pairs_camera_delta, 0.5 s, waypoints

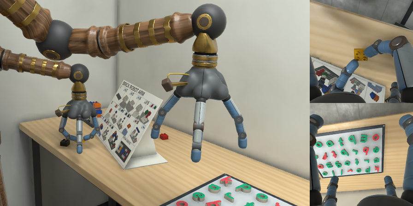R 109 87 773, -5 97 25, 17 -24 96, 195, tips 0 -110 179, 109 0 179, 0 109 179, -109 0 179. L -316 156 1291, -5 97 25, -97 1 -23, 25, tips 0 22 163, 140 0 163, 0 -23 163, -140 0 163. Base. Camera 540, 5 -97 -25

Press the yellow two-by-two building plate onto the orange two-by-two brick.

R: position x=+0 y=+0 z=+0 thumb thumb_x=+0 thumb_y=+0 thumb_z=+0 middle middle_x=+0 middle_y=+0 middle_z=+0 | L: position x=+5 y=-97 z=+99 grip=-15 thumb thumb_x=+0 thumb_y=-2 thumb_z=-2 index index_x=-4 index_y=+0 index_z=+3 middle middle_x=+0 middle_y=+3 middle_z=-1 ring ring_x=+4 ring_y=+0 ring_z=+2 | base forward=+0 left=+0 turn_left=+0.0
